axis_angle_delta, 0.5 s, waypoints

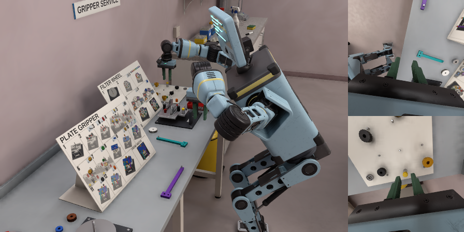R 586 -483 68, 1 0 -100, 97 -24 1, 27. L 350 270 172, 0 1 -100, 97 -24 -1, 32. Base. Camera 321 1596 828, 10 -89 -44, -99 -10 -1

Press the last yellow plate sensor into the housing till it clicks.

right position: 0.0 0.0 -0.4; rotation: 0.48 -0.79 0.38 0.7
left position: 0.0 0.1 -0.1
base: 0.0 0.0 0.0
